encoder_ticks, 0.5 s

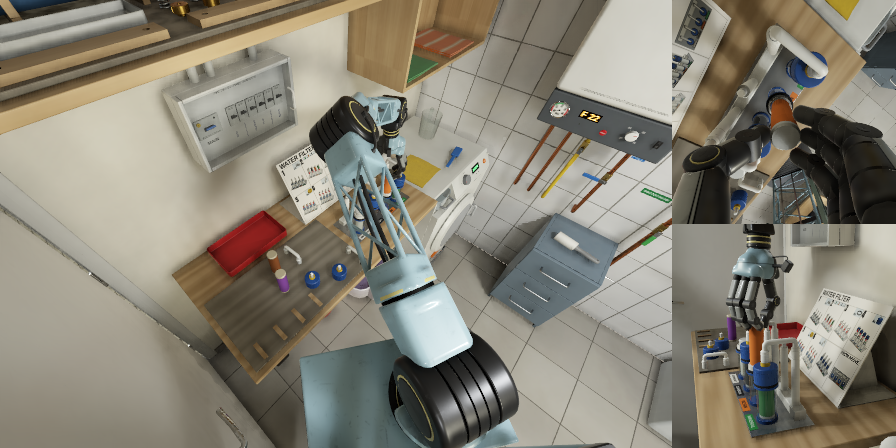R joints -13 71 -51 67 48 64 76, 879 -201 239, -4 -10 -99, -38 -92 10, 34, tips 0 -28 176, 30 19 177, 0 29 179, -30 19 177. Torso joints 780. Camera 14 189 1045, 61 -12 -78, -19 -98 0
1905,2850,1464,2811,2590,2776,2912,34,0,-28,176,30,19,177,0,29,179,-30,19,177,780

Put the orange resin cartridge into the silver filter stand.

1917,2876,1487,2807,2601,2747,2907,19,0,-21,174,30,19,177,0,17,175,-30,19,177,780
